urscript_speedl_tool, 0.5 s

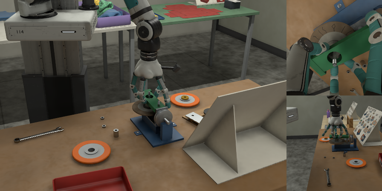R 22 559 1109, 0 100 0, -88 0 -48, 42, tips 0 -29 146, 89 -29 145, 17 25 146, -16 22 145, -99 -32 141. Camera 664, 0 45 89, 100 -1 0

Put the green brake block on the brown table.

speedl(in_tool([-0.002, 0.000, -0.015, 0.00, 0.00, 0.00]), a=5)
rq_move(212)
set_thumb([0.000, 0.000, 0.000])
set_index([0.000, 0.000, 0.000])
set_middle([0.002, -0.002, 0.000])
set_ring([0.000, 0.000, 0.000])
set_little([0.000, 0.000, 0.000])
